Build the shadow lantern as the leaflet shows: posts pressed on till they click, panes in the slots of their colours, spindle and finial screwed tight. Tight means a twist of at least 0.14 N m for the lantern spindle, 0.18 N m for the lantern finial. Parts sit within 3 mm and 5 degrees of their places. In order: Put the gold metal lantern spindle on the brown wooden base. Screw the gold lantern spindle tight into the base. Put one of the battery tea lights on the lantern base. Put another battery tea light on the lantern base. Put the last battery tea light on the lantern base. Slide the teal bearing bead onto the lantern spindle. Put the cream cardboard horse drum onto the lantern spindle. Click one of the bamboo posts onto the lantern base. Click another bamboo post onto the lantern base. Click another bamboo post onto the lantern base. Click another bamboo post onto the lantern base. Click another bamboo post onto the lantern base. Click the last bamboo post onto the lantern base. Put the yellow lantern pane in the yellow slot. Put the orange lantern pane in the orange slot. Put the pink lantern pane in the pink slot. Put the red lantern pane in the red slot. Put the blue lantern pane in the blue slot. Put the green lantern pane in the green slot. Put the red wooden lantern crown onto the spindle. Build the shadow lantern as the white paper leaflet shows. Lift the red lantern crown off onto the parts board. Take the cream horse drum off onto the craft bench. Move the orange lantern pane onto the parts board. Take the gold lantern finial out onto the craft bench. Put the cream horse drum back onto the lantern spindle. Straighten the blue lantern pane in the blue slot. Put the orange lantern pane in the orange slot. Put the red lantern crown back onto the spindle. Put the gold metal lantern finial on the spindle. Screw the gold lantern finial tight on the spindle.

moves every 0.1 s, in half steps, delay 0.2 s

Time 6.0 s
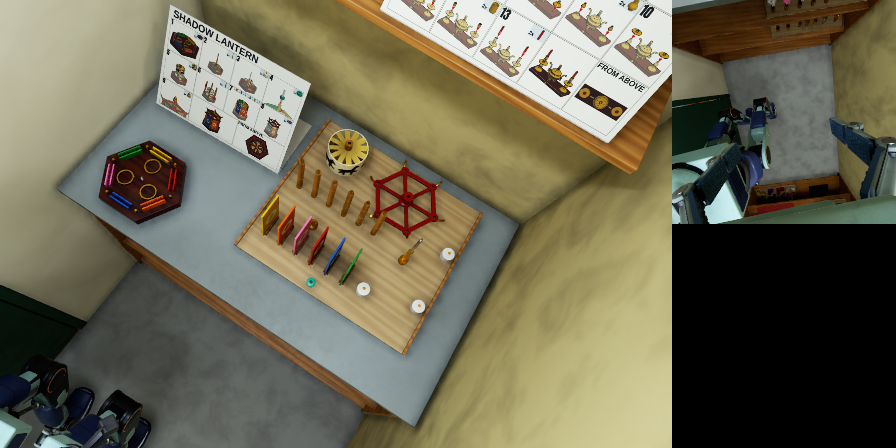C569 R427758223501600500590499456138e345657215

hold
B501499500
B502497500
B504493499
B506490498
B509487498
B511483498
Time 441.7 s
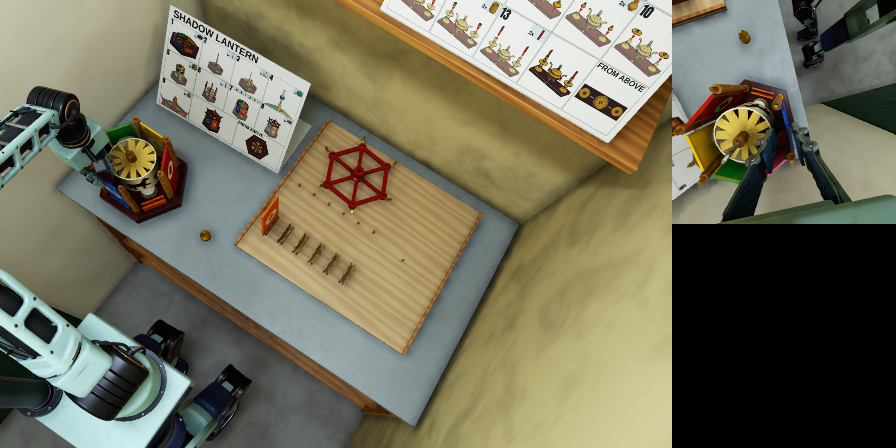C569 R397779374500600500447500415028e386675294

R500534500
R501528502
R500516500
hold
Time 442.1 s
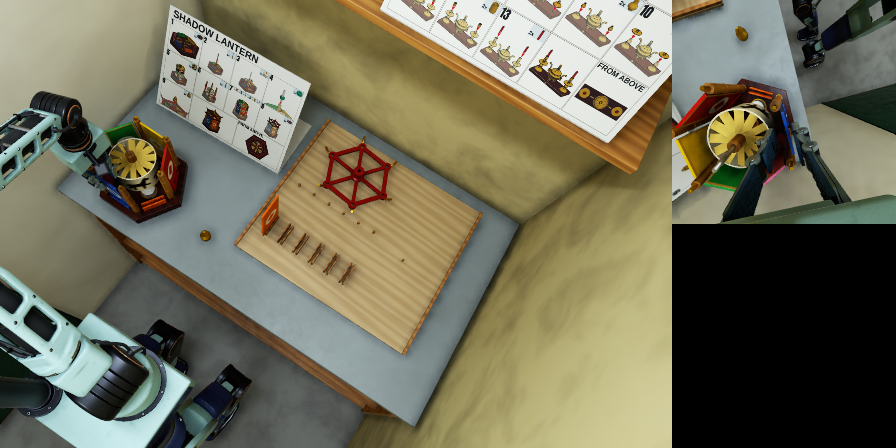C569 R397784374500600500447500415028e385677296

R500500500
R500500500500502500472
hold
hold
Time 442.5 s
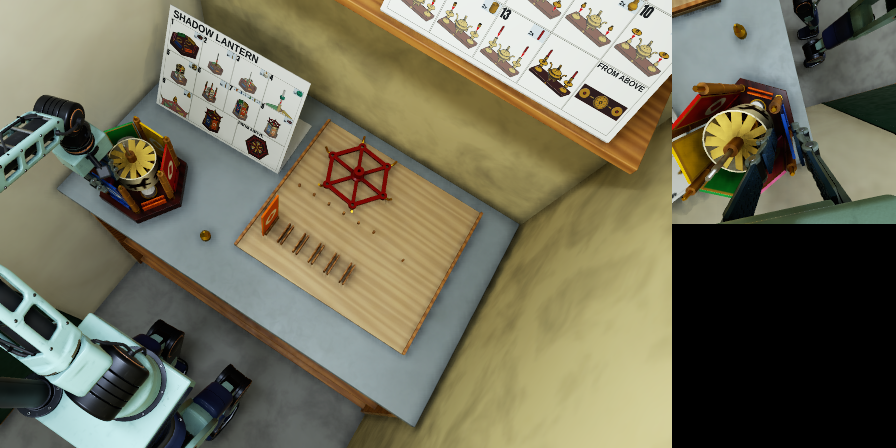C569 R397786374500600500446500416028e384677296

hold
hold
hold
hold
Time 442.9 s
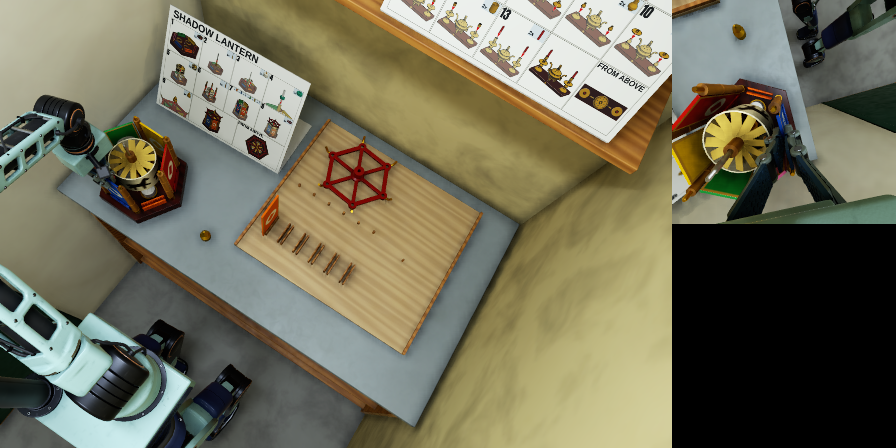C569 R397786374500600500446500416004e384677296

hold
R500500500500500500514
R500500500500500500503
R500500500500500500508
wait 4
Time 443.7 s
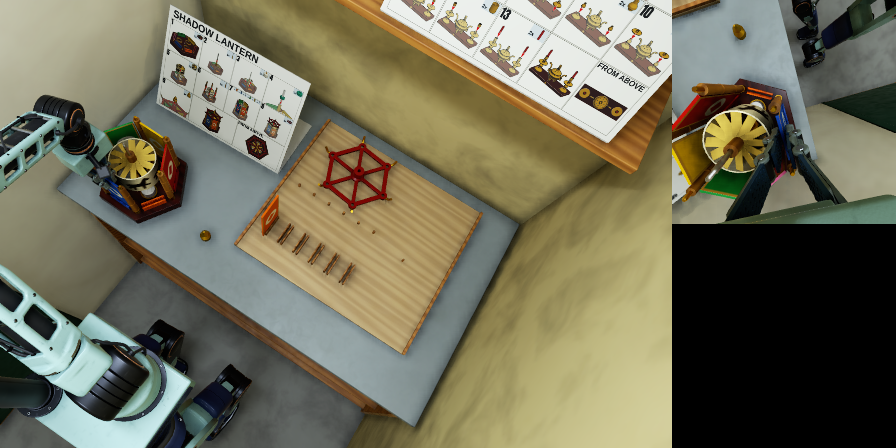C569 R397786374500600500446500416014e384677296

hold
R500466500e501492486
R504432499500496500500
R523422496500488500500
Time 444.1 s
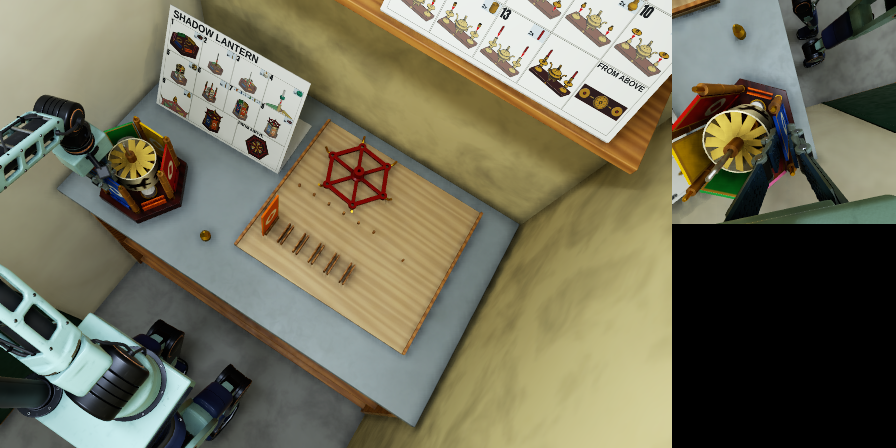C569 R397785374500600499446500416014e385677295

R550430494500476500505
R589462490500460500500
R617494486498446501500
R633510486498440501500
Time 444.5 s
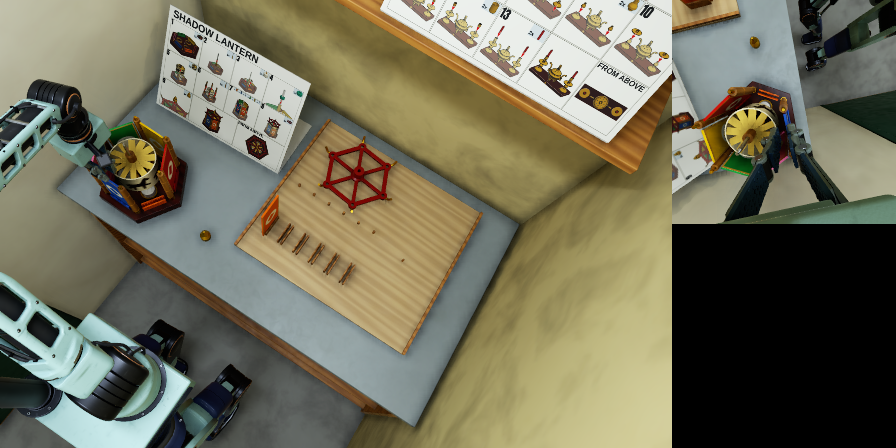C569 R405769373500600501458501409016e394669291

R633512486500438500500e555490518
R634514485502436499500
R636516483500436500500
R634514485500438500500
